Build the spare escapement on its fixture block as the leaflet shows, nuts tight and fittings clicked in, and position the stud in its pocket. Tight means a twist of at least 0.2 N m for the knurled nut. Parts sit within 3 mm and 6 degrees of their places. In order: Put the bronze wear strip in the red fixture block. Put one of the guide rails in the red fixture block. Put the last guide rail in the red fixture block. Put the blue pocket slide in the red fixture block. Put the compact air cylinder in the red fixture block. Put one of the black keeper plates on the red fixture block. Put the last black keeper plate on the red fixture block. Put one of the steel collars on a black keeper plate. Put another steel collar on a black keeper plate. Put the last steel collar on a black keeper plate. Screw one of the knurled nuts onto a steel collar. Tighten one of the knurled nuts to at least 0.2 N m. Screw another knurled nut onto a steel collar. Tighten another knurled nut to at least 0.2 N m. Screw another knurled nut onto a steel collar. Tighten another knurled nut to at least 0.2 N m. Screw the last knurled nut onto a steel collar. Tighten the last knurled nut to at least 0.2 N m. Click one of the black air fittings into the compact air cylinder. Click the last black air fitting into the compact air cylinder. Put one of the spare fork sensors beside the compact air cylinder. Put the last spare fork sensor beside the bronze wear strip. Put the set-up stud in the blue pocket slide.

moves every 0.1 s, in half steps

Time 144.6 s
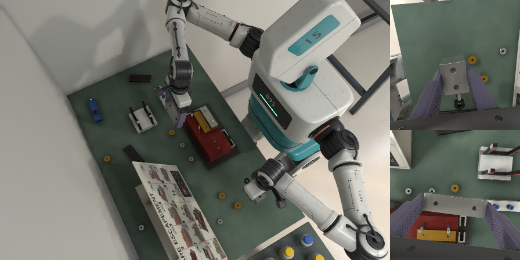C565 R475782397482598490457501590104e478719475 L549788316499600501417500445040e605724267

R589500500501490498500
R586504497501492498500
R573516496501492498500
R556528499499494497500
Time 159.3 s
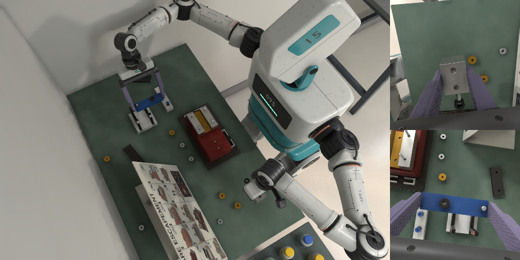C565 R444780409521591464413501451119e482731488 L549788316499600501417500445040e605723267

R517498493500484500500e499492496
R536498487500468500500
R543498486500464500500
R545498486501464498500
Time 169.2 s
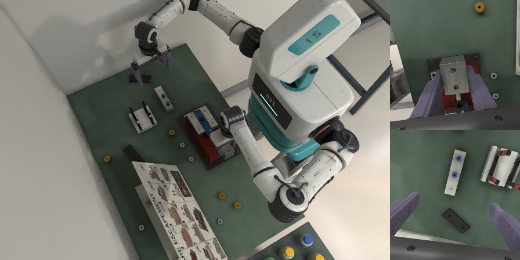C565 R447783445501600503417502445128e492732501 L523788360499600500413500450040e555713293

R462512548509534505500 L481498529
R457526548507534505500 L480500531
R453542547507534505500 L480502531500502500500
R455556543508532503500 L480506531
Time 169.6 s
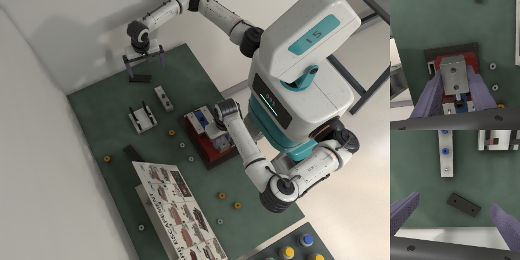C565 R437791456500600509405503469128e492734502 L519788367499600500413500451040e549713299

R457566538506530502500 L483510530
R457570538506530502500 L485516524
R459568538506528502500e491506488 L490522517
R465562534504526501500 L494526511
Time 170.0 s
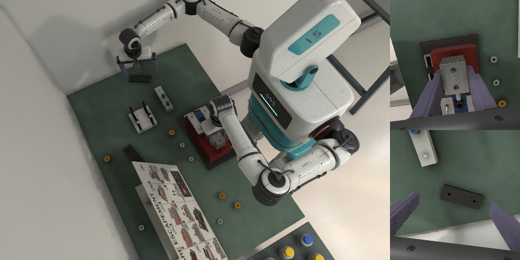C565 R429806465502599513400503491128e490736500 L516792371499600500413500451040e545715304

R470550532503522503500 L499524504
R479540524503516503500 L500520500
R485526514502512501500 L500514500
R492514506
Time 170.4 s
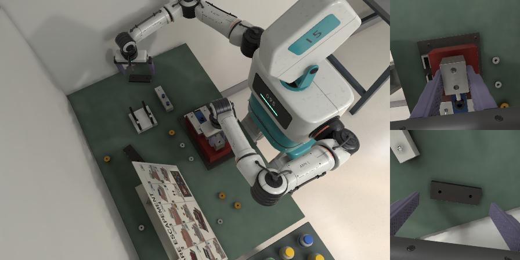C565 R424813470504599514400503503128e488738497 L516796372499600500413500451040e544717304

hold
hold
hold
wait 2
R500502500 L500500500
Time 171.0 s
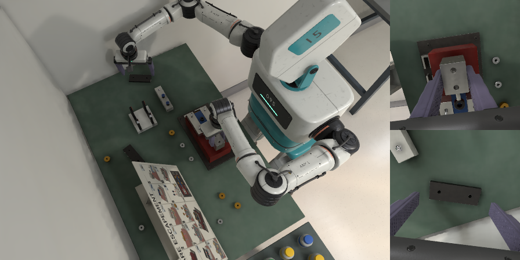C565 R424814470503599514400503503128e488738497 L516796372499600500413499451040e544718304

R500506500 L501502498500502500500
R502510501 L503504499
R502512501 L503504499
R503512499 L502504501
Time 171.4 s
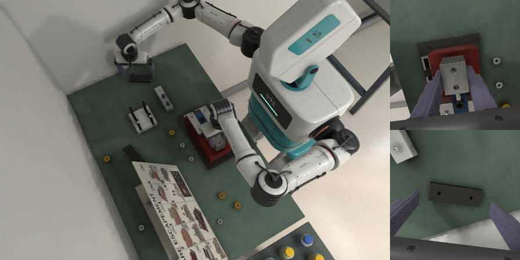C565 R425816470503599514400503503128e488739497 L516797371499600500413499452040e544718304

R501512498 L502504501
R501514498 L500506500
R500514500 L500506500
R500514500 L500506500
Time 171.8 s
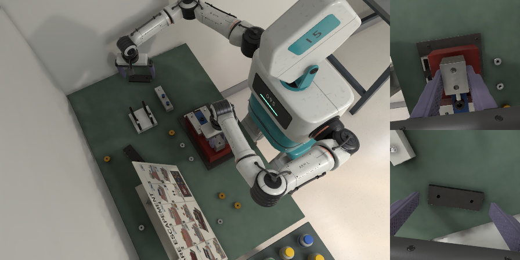C565 R425819470503599514400503503128e488739497 L516799371499600501413500451040e544719304

R501514498499500502500 L500504500
R501514498 L501504498
R500512500 L501506498
R500512500 L501506498
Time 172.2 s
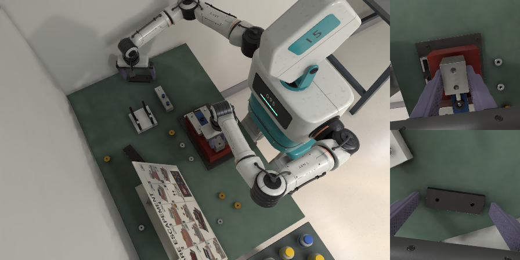C565 R425822469502599514400502503128e488740497 L516800371499600501413500452040e544719304

R501510498502500501500 L501504498
R501506498
R500504500 L500500500
hold
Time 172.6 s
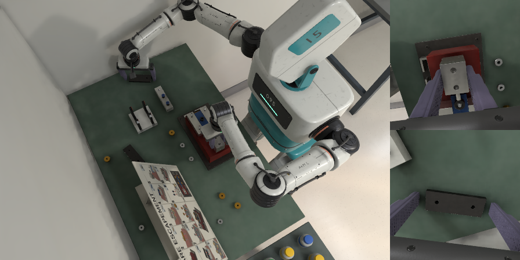C565 R425823469502599515400502503128e487741496 L516801371499600501413500452040e544720304

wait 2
R500498500500500500460 L501500498
R500500500500500500460 L501502498
R500500500500500500460 L501506498
R500500500500500500460 L501506498
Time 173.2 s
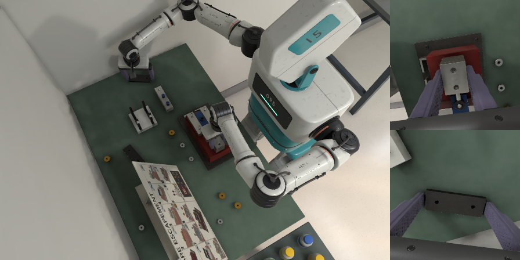C565 R425823469502599515400502503104e487741496 L516802371499600501413500452040e544720304

R500500500500500500460 L501506498
R500500500500500500490 L501506498
R500500500500500500490
R500500500500500500490
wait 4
L501506498500500500516
hold
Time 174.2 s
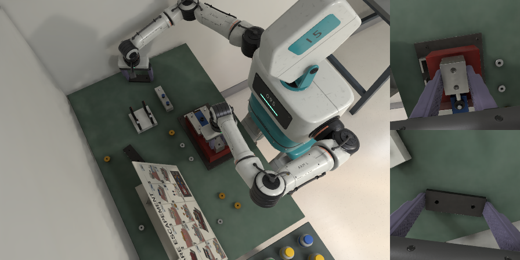C565 R425823469502599515400502503104e487741496 L516802371499600501413500452040e543721304

hold
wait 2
L499500502
hold
hold
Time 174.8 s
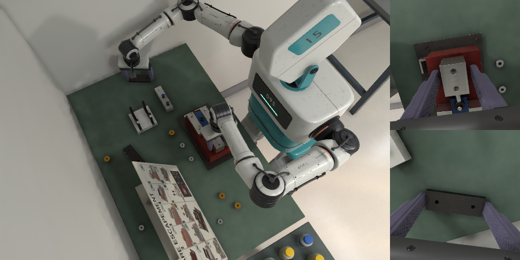C565 R425823469502599515400502503104e487741496 L516803371499600501413500451056e543721304

hold
R503478499 L502484501
R503456497500502500500 L502464501
R504432495500506500500 L501446498
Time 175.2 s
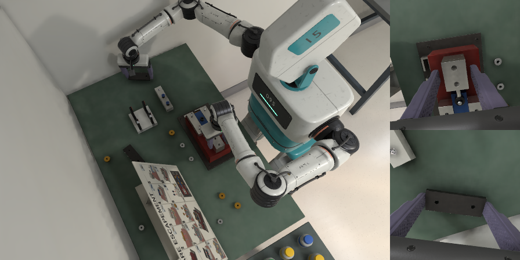C565 R425817469502599515400502504104e488740497 L516798371499600501413500452056e544719304

R505420493500508500500e503476503 L498436495e515464499
R507414492500508500500 L498436482
R515414488500508500500 L501446467
R532428475501514498500 L504468448
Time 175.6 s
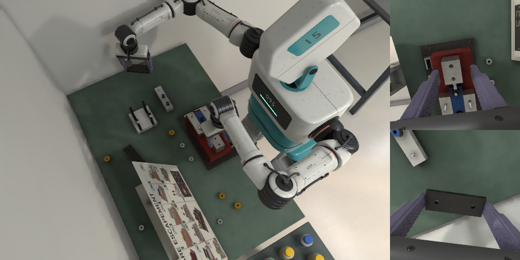C565 R428799467503599514401501511104e489735498 L516785366499600501413500452056e549713301

R549444462501522498500 L504490436500502500500
R559464453500524500500 L501502430
R564480451500526500500 L502506429
R568486448499528497500 L502508429
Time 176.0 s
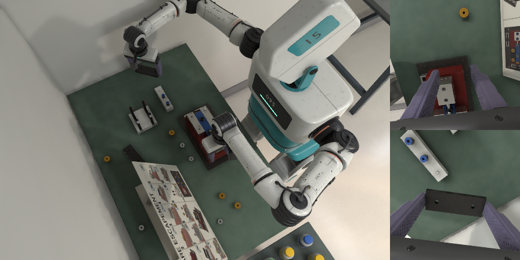C565 R442792457505599514405501530104e490734499 L517785350499600501412500452056e557714290

R568486446499528497500 L505508427498500499480
R571486445499526497500 L505510427
R573484445499526497500e496488494 L502510429
R571484445499528497500 L503508431
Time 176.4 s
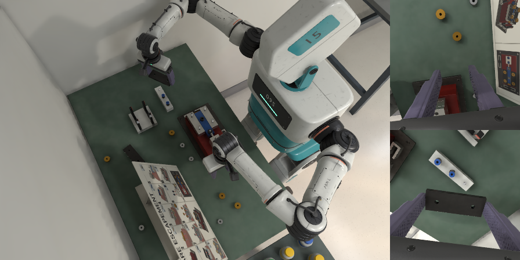C565 R458788445508599512413501549104e489733499 L517787334499600501412500452039e566718281

R569484444501528498500 L503508431
R569484444501528498500 L504508429
R571484445498528499500 L504508429
R571486445498526499500 L504508429e542506479
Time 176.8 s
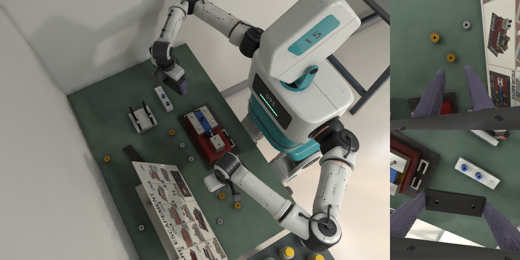C565 R474785433510599510425501566104e487731495 L518789319499600501412500452036e576721275

R571486443499526497500 L501508430
R569486444499528497500e482480468 L499516432
R566488445499526497500 L501528437
R567490443499524497500 L499540449
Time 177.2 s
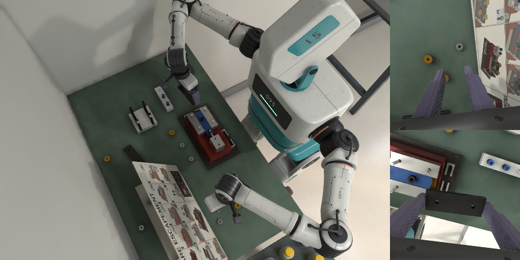C565 R489783421512599508440501580104e482727488 L519794304499600501412500452036e583724271

R566492441498520499500 L496554463
R562498439498516499500 L497564473
R559506441499512497500 L496566482
R554520451499508497500e482488445 L496562486
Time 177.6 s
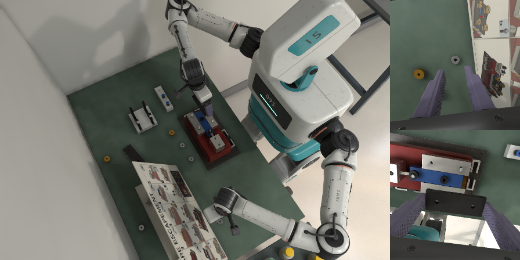C565 R503783408513599506449502586104e477723475 L518808299500600501412500452036e585730270

R541528462 L500554489
R524532479498502499500 L499540491
R508530494 L498528493
R502518501 L499514496
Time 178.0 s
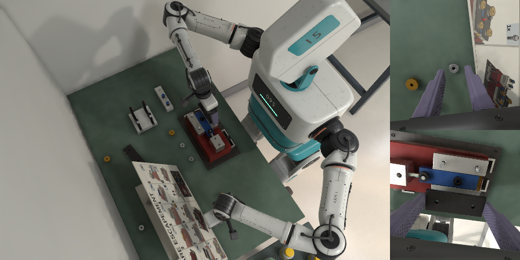C565 R508790405513599505451502587104e475724469 L518816297500600501412500452036e584734270

hold
hold
hold
R499500502
hold
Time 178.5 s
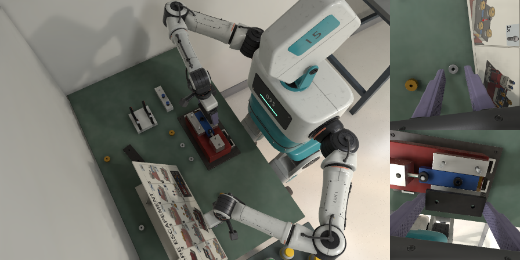C565 R508790405513599505451502587104e475725470 L518816297499600501412500452036e584735270

R501502503
R503502503503500499500
R504504501
R502504501
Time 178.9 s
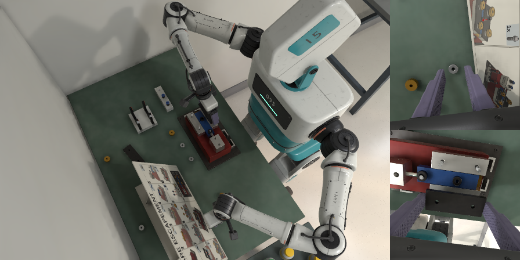C565 R508791405514599506451502587104e475725469 L518816297499600501412500452036e584735270

R502504501
R500504500
R500504500
hold
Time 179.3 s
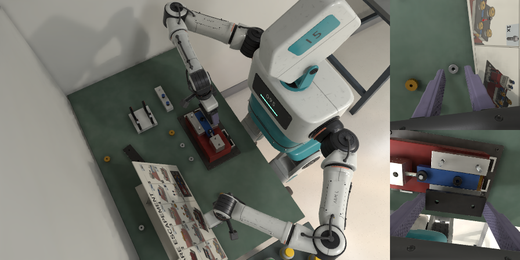C565 R508792405514599506451502587104e475725470 L518816297499600501412499452036e584734270

R500506500
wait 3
R498504499
R498502499
hold
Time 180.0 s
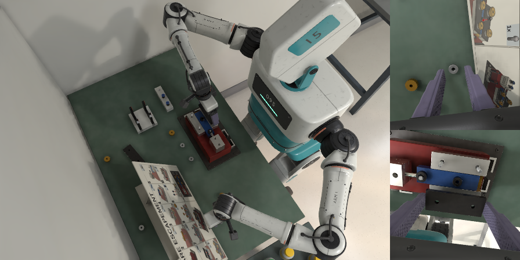C565 R508792405514599506451502587104e475726469 L518816297499600501412500452036e584735270

R500498500
hold
R500498500
R498502499
hold
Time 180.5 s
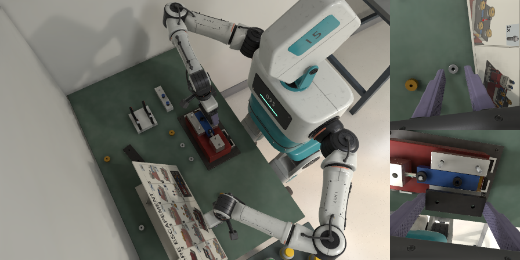C565 R508792405514599506451502587104e475726469 L518816297499600501412500452036e584735270

R500502500
R500502500
hold
hold
hold
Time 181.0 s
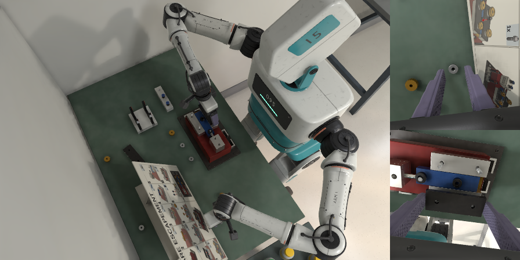C565 R508793405514599506451502587104e474726469 L518816297499600501412500452036e584735270

hold
hold
R502500501
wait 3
R500500500
R500504500
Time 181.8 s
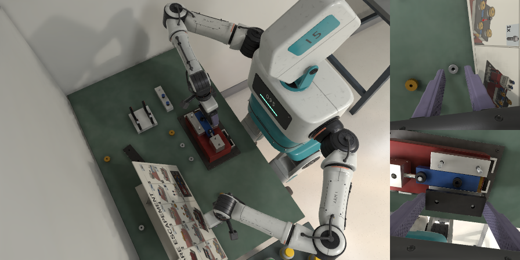C565 R508793405514599506451502587104e474726469 L518816297499600501412500452036e584735270

R500508500
R501510498
R501510498
R500510500
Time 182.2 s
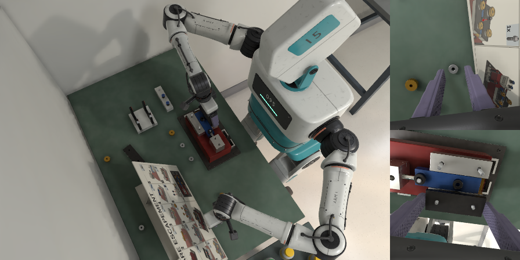C565 R508796405514599506451502587104e474727469 L518816297499600501412500452036e584735270

R500510500
R498510499
R500508500
R500508500
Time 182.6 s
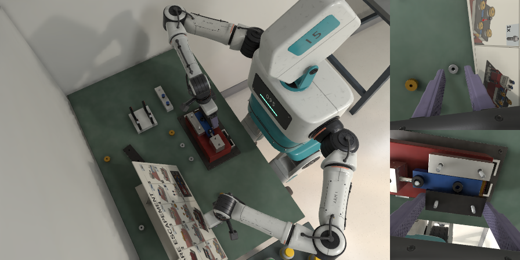C565 R508798405514599506451502587104e474728469 L518816297499600501412500452036e584735270

R501506503
R499504502
hold
R500500500
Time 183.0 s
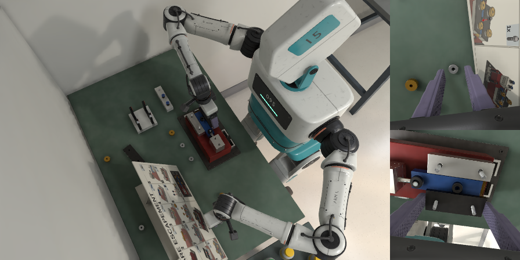C565 R508799405514599506451502587104e474729469 L518816297499600501412500452036e584735270

hold
hold
R500500500500500500518
hold
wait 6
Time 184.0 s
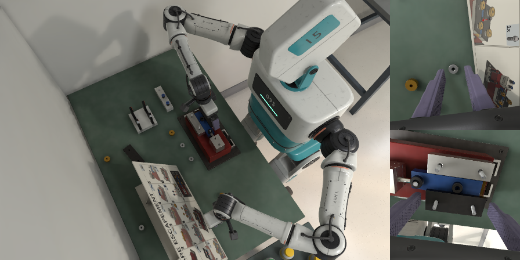C565 R508799405514599506451502587122e474729469 L518816297499600501412500452036e584735270

R501480498
R501456498
R498434499499500502500e506464502
R490424499499496502500
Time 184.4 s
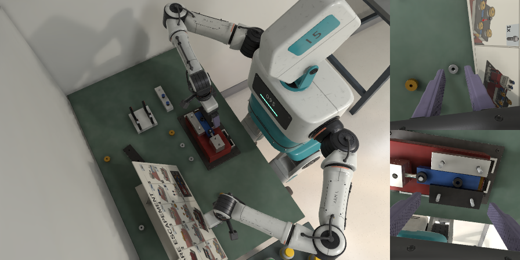C565 R508791405513599506451502587122e475725469 L518816297499600501412500452036e584734270

R464436494498488506500
R439456487495480509500
R419478484492474512500
R411496481491472514500
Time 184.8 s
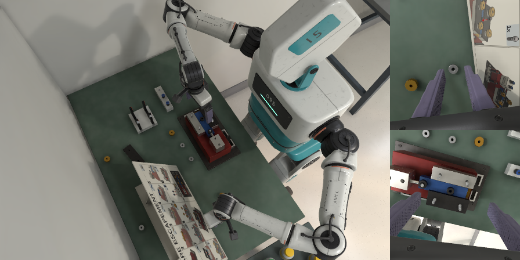C565 R496780403507600503439502579122e476722470 L518816297499600501412500452036e584734270

R411504481489472513500
R409506480489470513500e504508514
R409506480486470514500
R409504480486470514500
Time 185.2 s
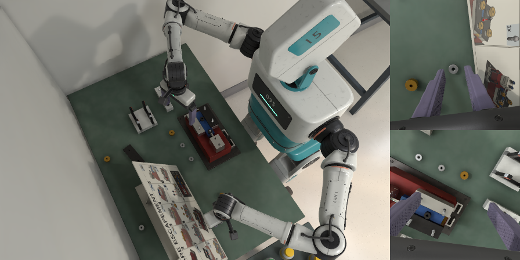C565 R475781398498600494423502563122e476724473 L518816297499600501412500452036e584735270

R410502479485470512500
R413504475486472510500
R416506474484472509500
R417508470483470511500e499512502
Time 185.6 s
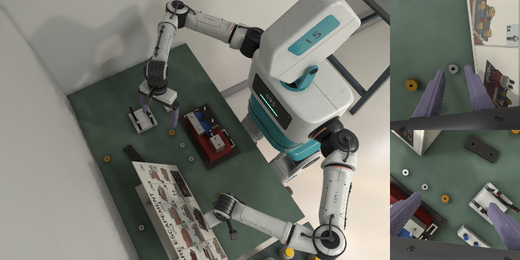C565 R455782393494598482410502544122e476728474 L518816297499600501412499452036e584735270

R422512462484468509500 Le497492501
R428516451483468507500
R437522444483468507500
R446524438483468507500
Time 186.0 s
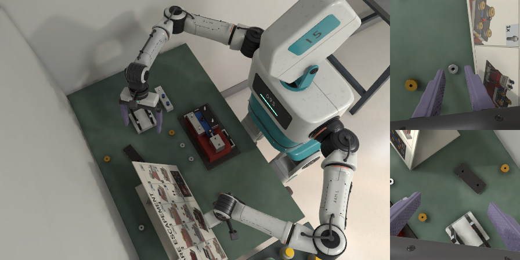C565 R439786383496595469402502520122e474731469 L517816297499600501412499452036e584733270

R448522432482470504500
R450522433482470502500
R454520439484472503500
R459518447487476502500
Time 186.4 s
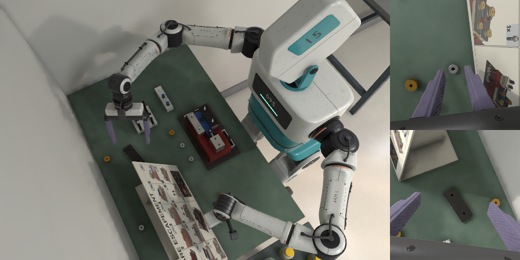C565 R427791369503590458400502497122e471737456 L518816297499600500412499452036e584734270

R470512460489482500500
R480510472493488502500
R490504486
R498502495
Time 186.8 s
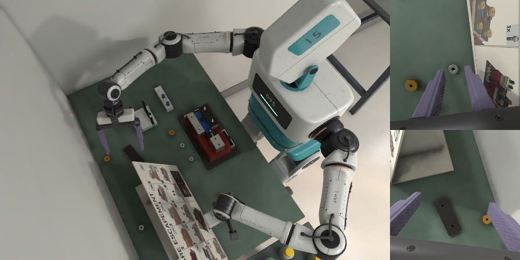C565 R423793363508588453401501486122e471739447 L518816297499600501412499452036e584734270

hold
R500502500500500500500
hold
hold
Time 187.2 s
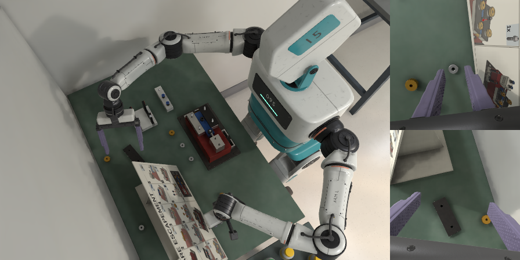C565 R422793362507588453401501486122e471739447 L518816297499600501412500452036e584734270

R499504502502508501500 L500502500
R499508504506516500500 L499504502
R498514506511524500500 L499508502
R500518506513528500500e501488504 L500510500e500502500
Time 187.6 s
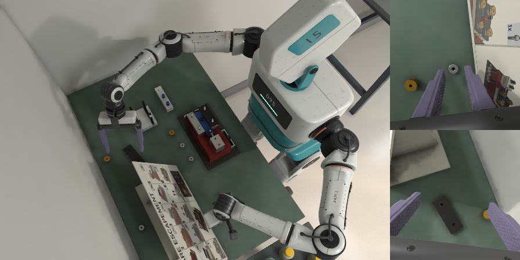C565 R422795363502590457400501498122e471739448 L518817297499600501412500452036e584734270

R501520509513530500500 L502510501
R499520510513532498500 L502508501
R501522509514532496500 L500508500500498500500
R504520508514532496500 L500510500
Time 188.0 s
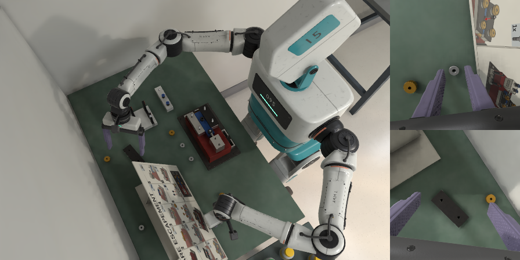C565 R423799366494594467402501522122e471737447 L518819297499600501412500452036e584735270

R503520510514532496500 L499510502
R504520508512530496500 L502508501
R504522508513530494500 L502510501
R504524508513532494500 L500510500
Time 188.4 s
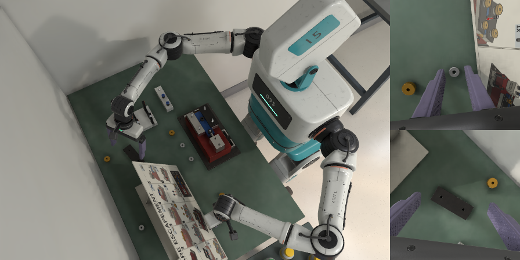C565 R424803368490597478411501545122e471736443 L518821297499600501413500451036e584736270

R506526508512532491500 L500510500
R506526508512530491500e504500470 L502508501
R504530508509528493500 L502508501
R502532505506524494500 L500506500
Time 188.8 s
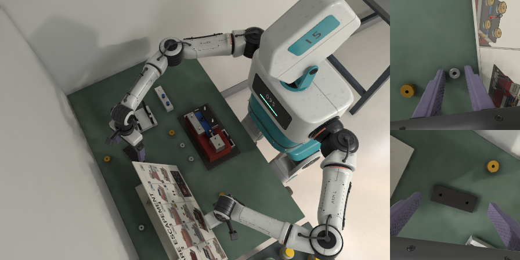C565 R426809370492599489424502565122e471737437 L518823297499600501413500452036e584737270

R502532505506518496500 L499506502
R503524503505512498500 L501504503
R502512501503506499500 L502502501
R500502500
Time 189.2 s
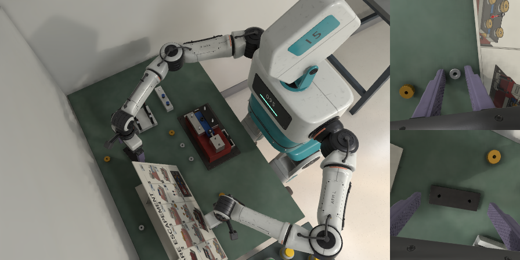C565 R427814370494600493431501572122e472740433 L518824298499600501413500451036e583737270

hold
R500500500
L500500500500500500464
R500506500
R500512500
R500518500500502500500
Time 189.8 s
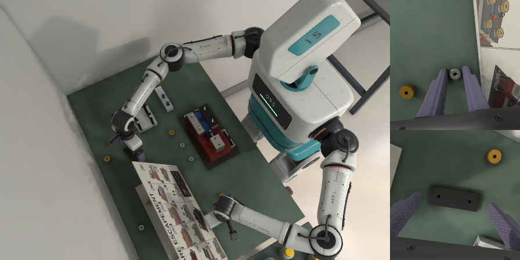C565 R427816370494600493431501572122e472740433 L518824298499600501413500451019e584737270

R500522500 L500502500
R500524500498502499500
R500524500
R500522500500502500500 L498502499
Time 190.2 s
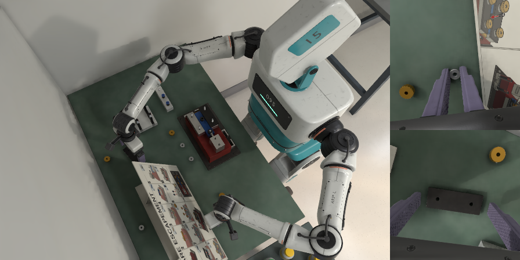C565 R427821370494600492432502573122e472743433 L518824298499600501413500451019e584737270

R501518498
R499514497
R499510497
hold
